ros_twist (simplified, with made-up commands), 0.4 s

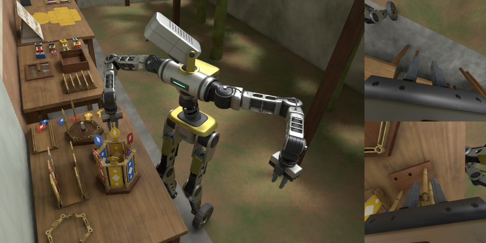R 310 -306 151, 0 0 -100, -89 45 0, 29. L 219 612 342, 0 0 -100, 26 97 0, 27. Base. Camera 1058 740 1233, -62 -46 -63, -63 77 5

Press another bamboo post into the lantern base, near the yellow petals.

right_twist: {linear: {x: 0.001, y: 0.000, z: -0.004}, angular: {x: 0.00, y: 0.00, z: 0.00}}
right_gripper: {position: 0.029}
left_twist: {linear: {x: 0.000, y: 0.000, z: 0.000}, angular: {x: 0.00, y: 0.00, z: 0.00}}
left_gripper: {position: 0.027}
cmd_vel: {linear: {x: 0.000, y: 0.000}, angular: {z: 0.000}}
